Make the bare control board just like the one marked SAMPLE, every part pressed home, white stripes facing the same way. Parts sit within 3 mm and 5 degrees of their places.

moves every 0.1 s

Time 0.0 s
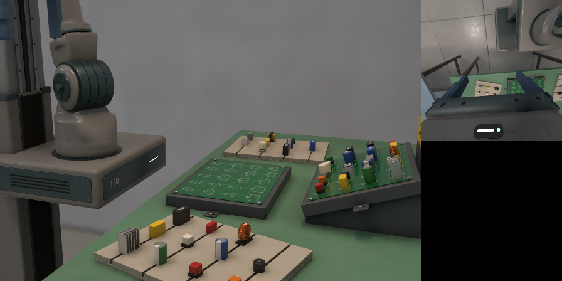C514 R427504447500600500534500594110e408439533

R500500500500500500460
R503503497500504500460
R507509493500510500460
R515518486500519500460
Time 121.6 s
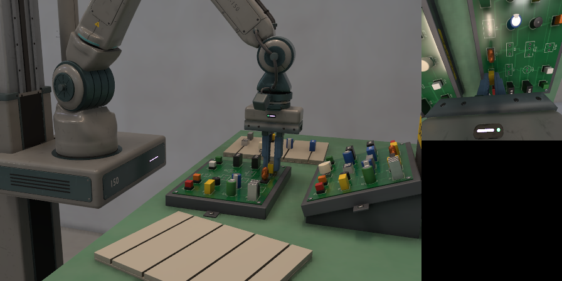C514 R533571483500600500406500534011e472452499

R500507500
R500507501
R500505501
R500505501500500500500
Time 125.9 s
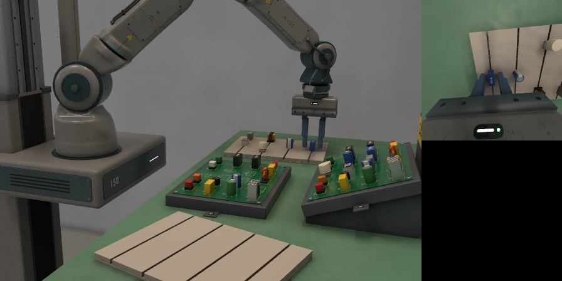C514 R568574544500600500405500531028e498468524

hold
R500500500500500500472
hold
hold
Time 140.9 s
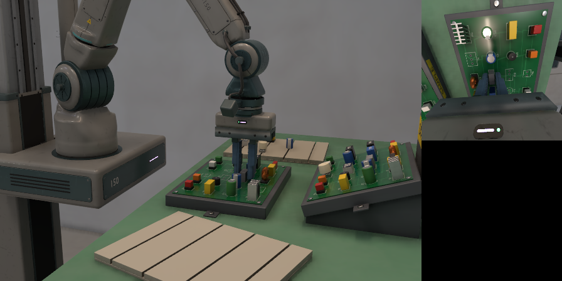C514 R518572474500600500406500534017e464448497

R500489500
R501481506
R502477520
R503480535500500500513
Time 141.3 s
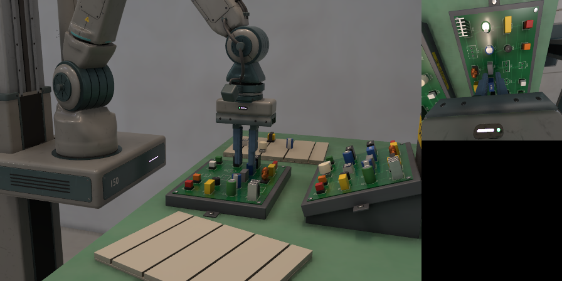C514 R519564479500600500406500534017e460446501

R503488546
R504495551
R504499552
R504500552500499501500
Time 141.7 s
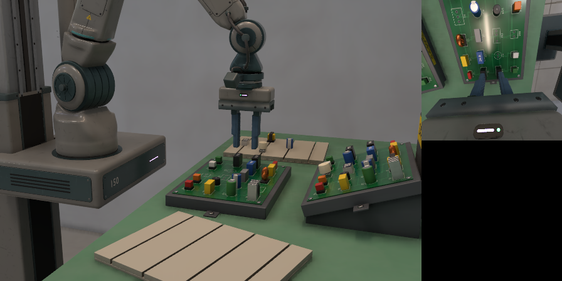C514 R521562499500600500406500534030e458443509

R503500553
R504500553
R504500553501499500500
R504500552
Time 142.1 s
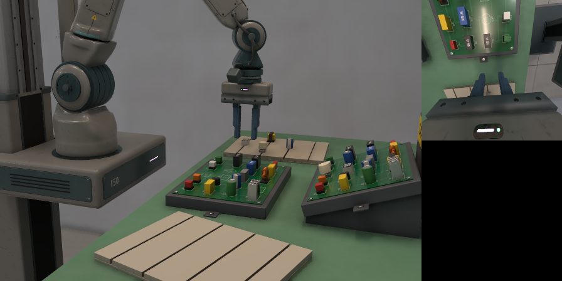C514 R522562521500600500406500533030e460443516

R504500552
R504500552500499500500
R504500553
R504501552
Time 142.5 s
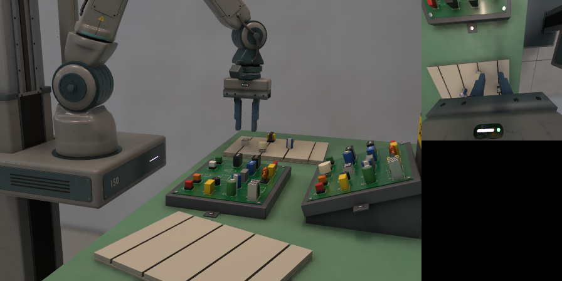C514 R524562542500600500405500532030e463444522

R503504551
R503507544
R502509531500499500500
R501510516
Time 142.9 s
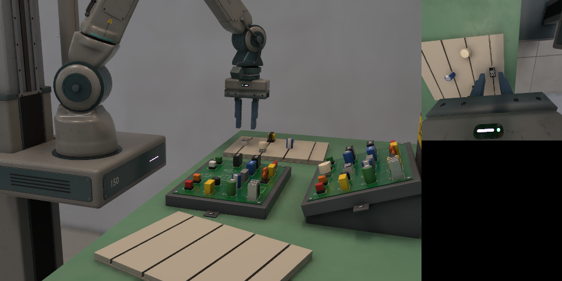C514 R526565558500600499405500531030e469446527

R501509506
R501507501
R500504500
hold
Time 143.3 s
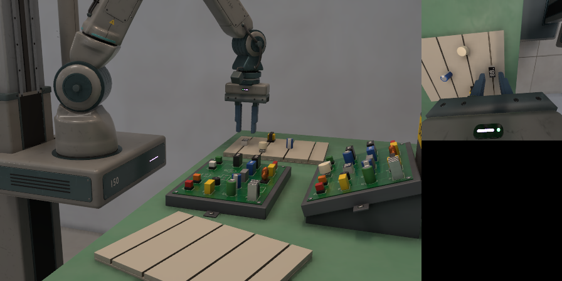C514 R526568558500600500405500531030e471448528

hold
hold
R500505500
R499510500
R499514499
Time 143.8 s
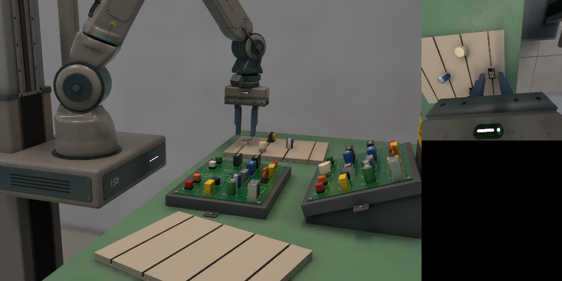C514 R526570559500600500405500531030e473448529

R499513499
R499512499
R500510500
hold
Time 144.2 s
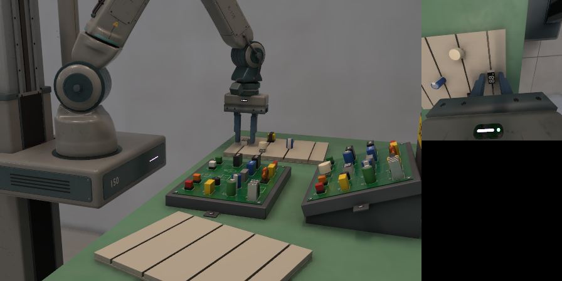C514 R525575558500600500405500531030e476450529

hold
R500500500
R500500500500500500470
hold
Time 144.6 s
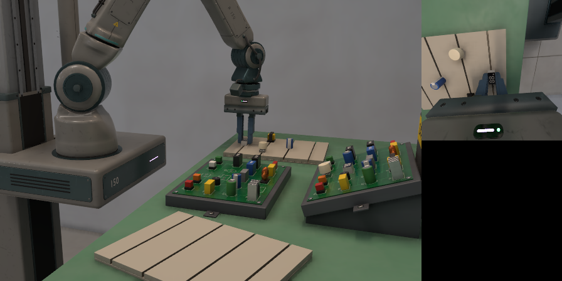C514 R526575558500600500405500531015e476450529

hold
hold
R500495500
R500487500
R499475496
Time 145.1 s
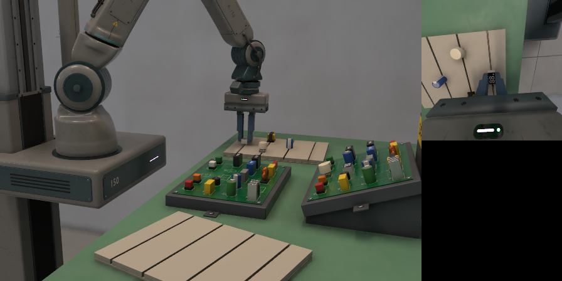C514 R525573558500600500405500531015e475449529

R498463489
R495461474
R492470459
R490484447
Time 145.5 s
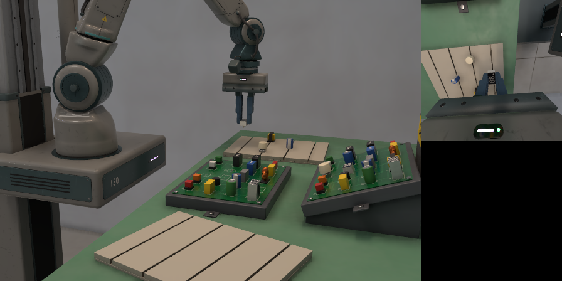C514 R524559549500600500405500531015e462443524

R489494442
R489499441500501500500
R489500441
R488500441
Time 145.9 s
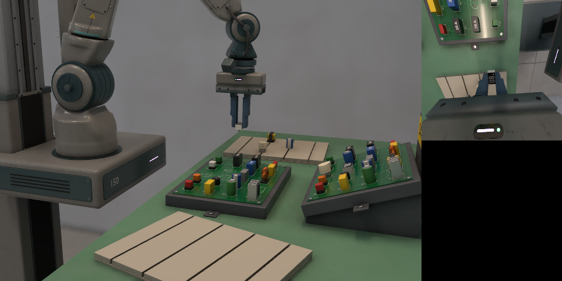C514 R519558525500600500405500532015e454441519

R489500441
R489500440500501500500
R489500441
R489501442
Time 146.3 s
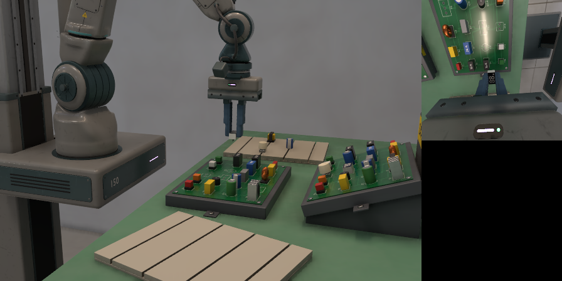C514 R514558502500600501406499533015e450440514

R489502444499501500500
R491504453
R494506468
R497508484
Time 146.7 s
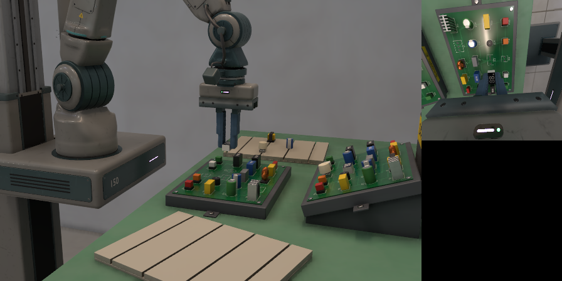C514 R510559483500600501406500534015e451441509

R499508494
R500506499
hold
R500502501
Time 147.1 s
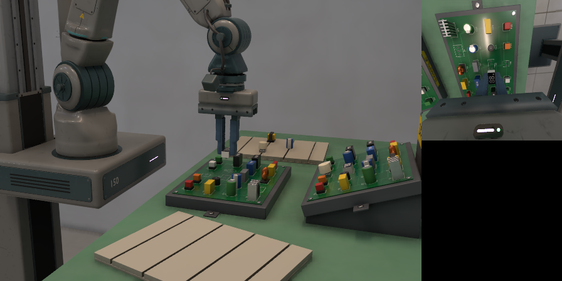C514 R510562481500600500406500533015e453442507

hold
hold
hold
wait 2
R499504496
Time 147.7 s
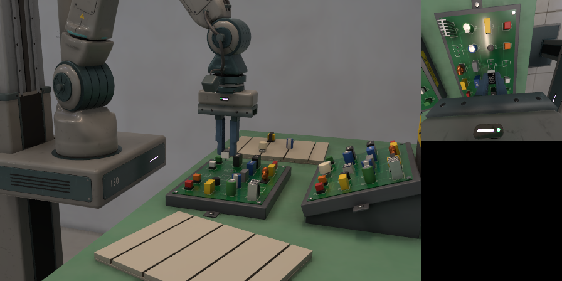C514 R510562481500600500406500533015e453442507

R497509492
R497514491
R498516494
R499516497
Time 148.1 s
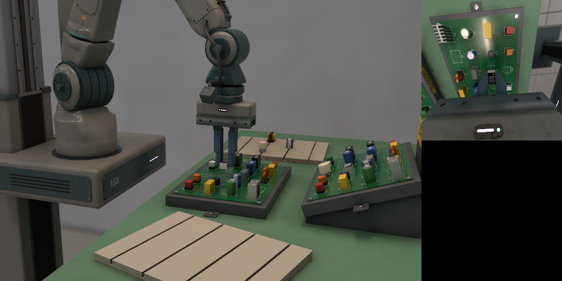C514 R509568479500600500406499533015e456443504

R499513498
R499509499
R500507500
R500507500
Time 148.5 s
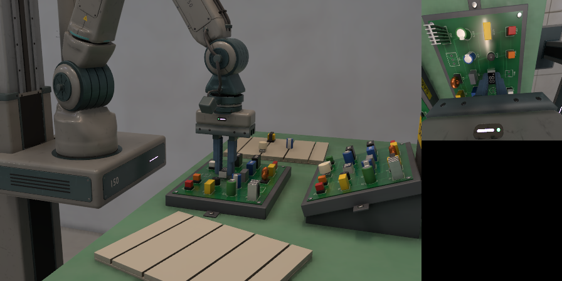C514 R509572478500600500406500534015e459445502

R500507500
hold
hold
R500500500
hold
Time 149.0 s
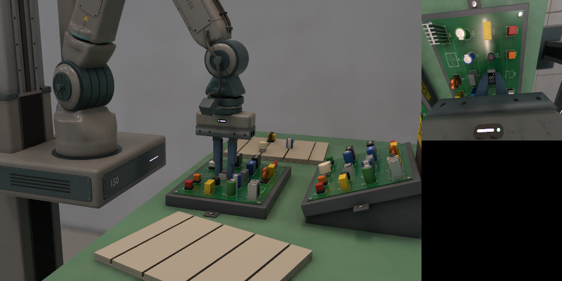C514 R509572478500600500406500533015e459445501

hold
hold
R500500500500500500515
R500500500500500500506
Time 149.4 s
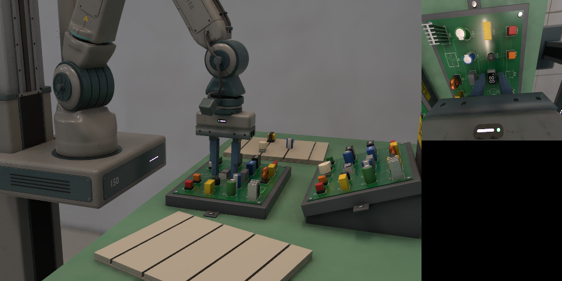C514 R509572478500600500406500533030e459445501

hold
hold
hold
R500493500
R501485501
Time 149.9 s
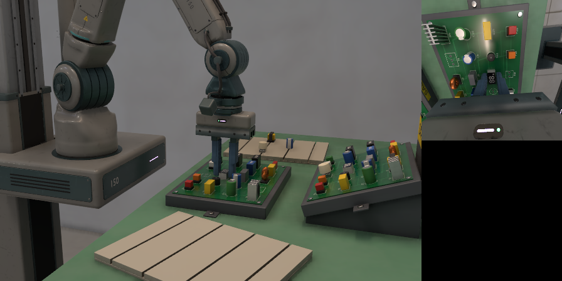C514 R509571478499600500406499534021e459445502

R505478512
R511476527500500500515
R517482540
R519491548
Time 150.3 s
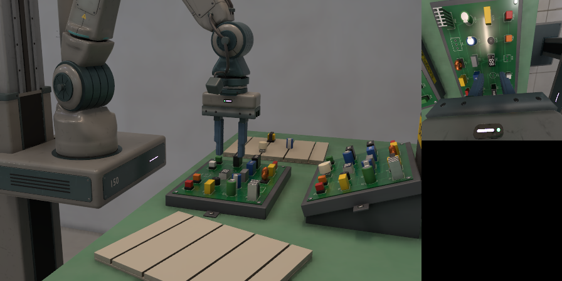C514 R513563487500600500406500534036e455442508

R521498551
R521500552
R522500551501499500500
R522500551
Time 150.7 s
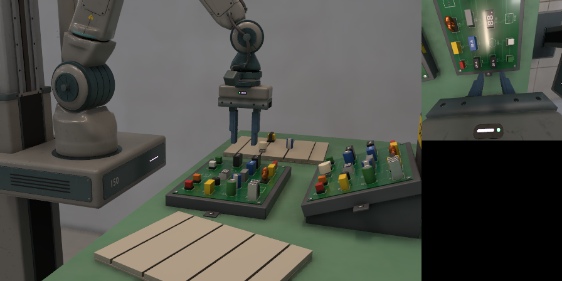C514 R521562508500600500406500533036e459443513

R521500552
R521501552500499500500
R521503550
R520506548500499500500
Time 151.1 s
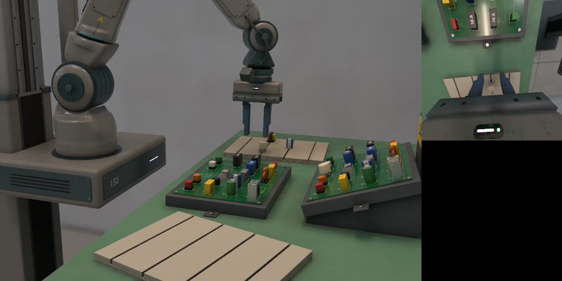C514 R530563529499600500405500532036e467445518

R515508537
R509510523
R504510509
R501508502
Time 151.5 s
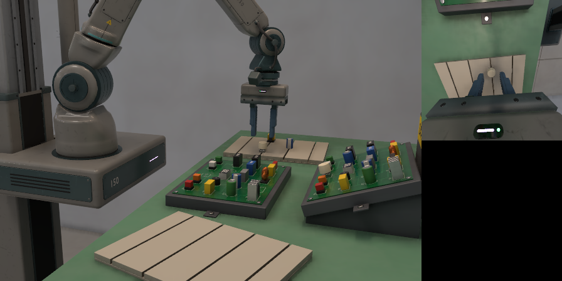C514 R535566539499600500405500532036e473449522

R500505500
hold
hold
R500501500
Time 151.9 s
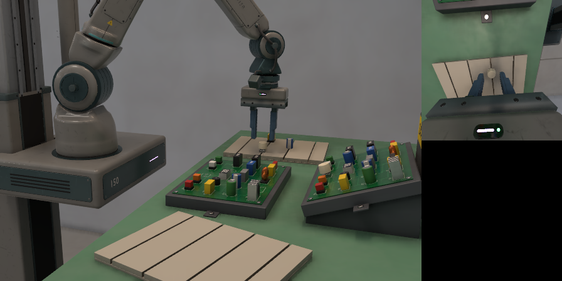C514 R535568539500600500405500532036e474449522

hold
hold
hold
R500507500500497500500
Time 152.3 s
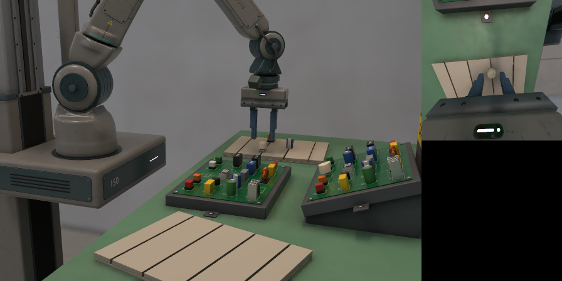C514 R535568540500600500405500531036e474449522

R500514499500496500500
R500516500500497500500
R500512500
R500507500
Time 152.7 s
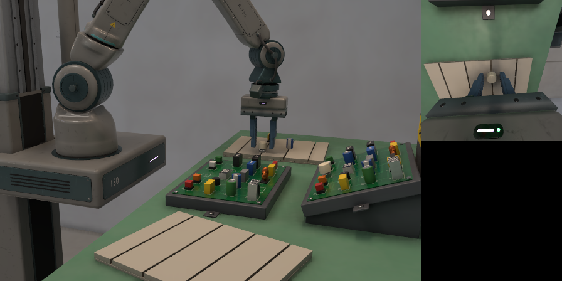C514 R535574540500600500404500528036e478451522

hold
hold
R500499500500500500464
hold
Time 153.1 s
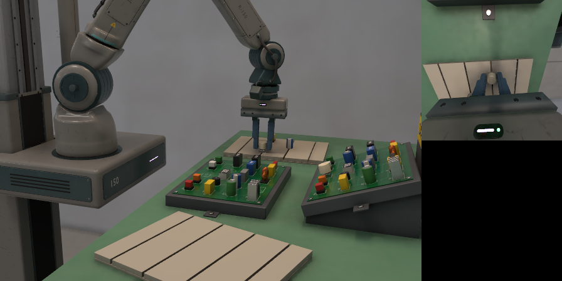C514 R535574539500600500404500528020e478452522

hold
hold
R500498500
R500492500
R499482499
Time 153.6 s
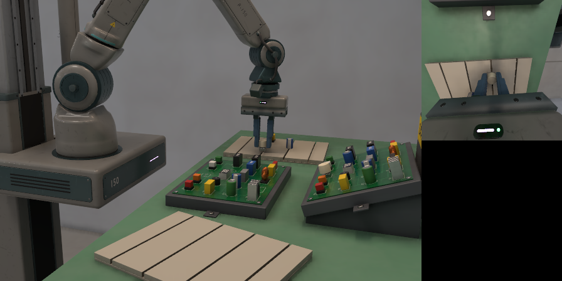C514 R535572539500600500404500528019e478451521

R496468493
R491460485
R482465471
R474478458
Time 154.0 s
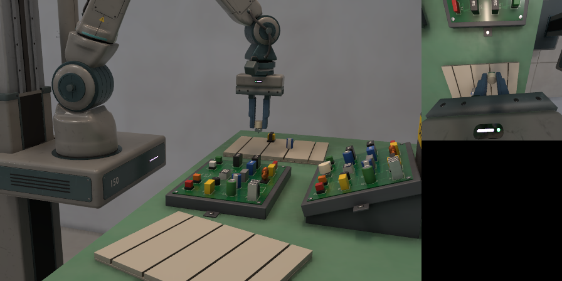C514 R530558531500600500404500528019e466445520

R469490450500501500500
R468496449500502500500
R468499449500502500500
R469500449500502500500
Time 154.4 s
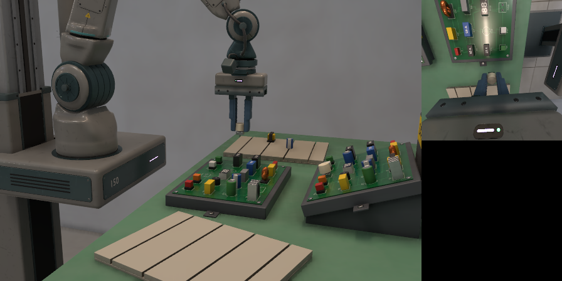C514 R517557511500600500405500530019e453440517

R468500448500502500500
R468500449
R469501450499502501500
R471503454499502501500
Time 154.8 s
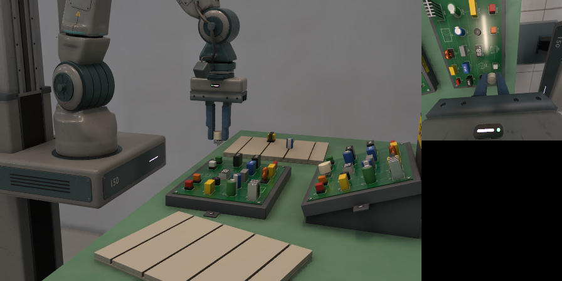C514 R504557491500600500405500532019e445439515

R479506466
R487507479500501500500
R495508491
R499507497
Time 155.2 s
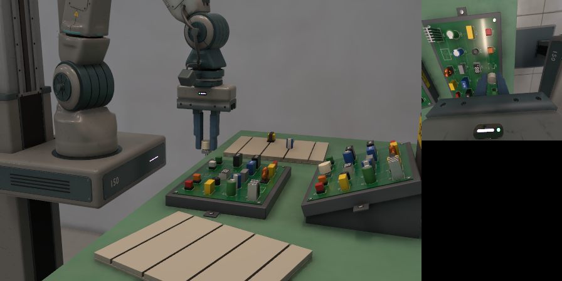C514 R499560483500600500406500533019e445439512

R500505500
hold
hold
R500500500
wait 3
R500505498
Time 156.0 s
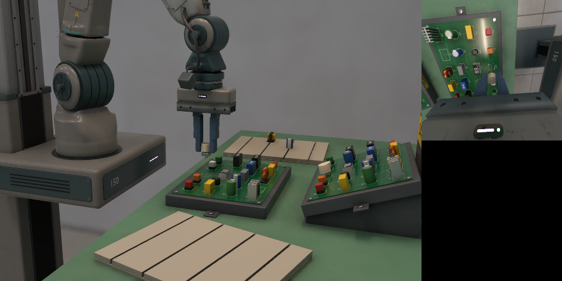C514 R499561483500600500406500533019e445439512

R499510496
R499514496
R499515497
R499514499
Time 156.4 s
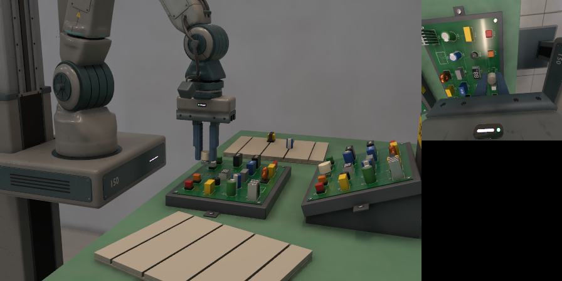C514 R499566482500600500406500533019e449440509

R500512499
R500509500
R500507500
R500507500
